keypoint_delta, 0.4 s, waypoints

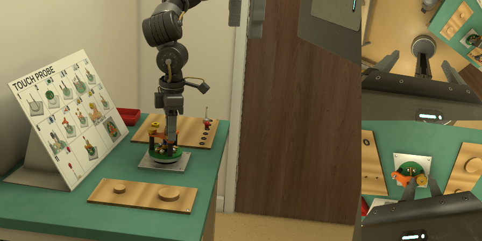R -12 498 1259, 0 100 0, 15 0 -99, 32. L 114 140 875, 0 100 0, -18 0 98, 110. Camera 592, 1 34 94, 100 -3 0

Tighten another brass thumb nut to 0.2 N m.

R500500500465499477534499520 L500500500
